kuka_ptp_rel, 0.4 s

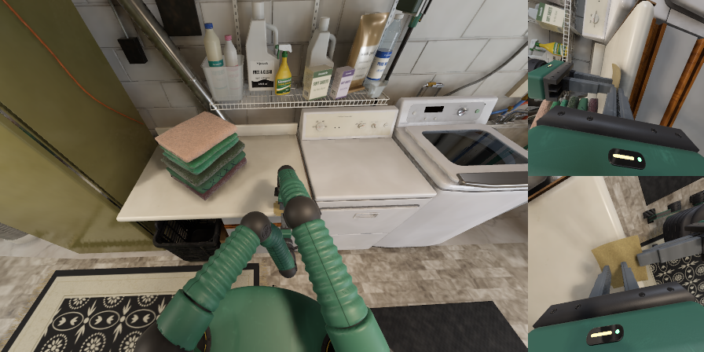R joints -26 70 -24 59 -154 -55 -84, 617 -73 16, 1 0 -100, -100 8 -1, 24. L joints -26 86 24 96 -148 93 71, 557 -80 6, 98 5 -19, -19 -1 -98, 3. Torso joints 740. Base. Head 4 49. Camera 111 -23 837, 65 6 -76, 7 -100 -2

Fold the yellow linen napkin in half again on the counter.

R: PTP_REL {A1 -1.45, A2 -2.94, A3 -1.80, A4 4.44, A5 2.41, A6 2.19, A7 6.78}
R: GRIP(24.0)
L: PTP_REL {A1 -0.02, A2 -0.03, A3 0.02, A4 0.10, A5 0.02, A6 0.11, A7 0.03}
L: GRIP(0.5)
